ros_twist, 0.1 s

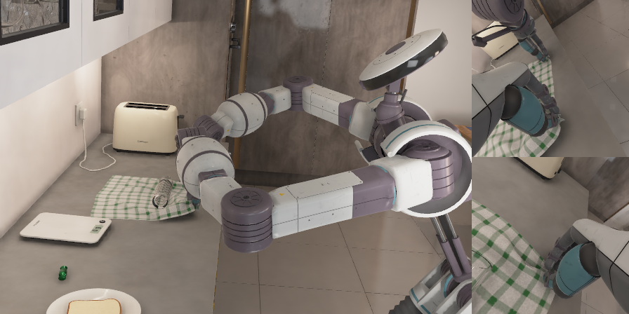R 681 -413 18, 0 2 -100, 4 -100 -2, 8, tips 23 49 149, 29 74 152, 6 80 152. L 671 -131 63, 1 -3 -100, -11 99 -3, 0, tips 23 -50 152, 32 -66 155, 6 -61 152. Camera 523 1632 726, 2 -96 -28, -100 -4 7

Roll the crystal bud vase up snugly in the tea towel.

right_twist: {linear: {x: 0.000, y: 0.010, z: -0.005}, angular: {x: 0.00, y: 0.00, z: 0.00}}
right_gripper: {position: 0.016}
right_thumb: {thumb_x: -0.004, thumb_y: -0.027, thumb_z: 0.000}
right_index: {index_x: 0.000, index_y: 0.024, index_z: 0.000}
right_middle: {middle_x: 0.000, middle_y: 0.000, middle_z: 0.000}
left_twist: {linear: {x: 0.000, y: 0.000, z: 0.000}, angular: {x: 0.00, y: 0.00, z: 0.00}}
left_gripper: {position: 0.000}
left_thumb: {thumb_x: 0.000, thumb_y: 0.000, thumb_z: 0.000}
left_index: {index_x: 0.000, index_y: 0.000, index_z: 0.000}
left_middle: {middle_x: 0.000, middle_y: 0.000, middle_z: 0.000}
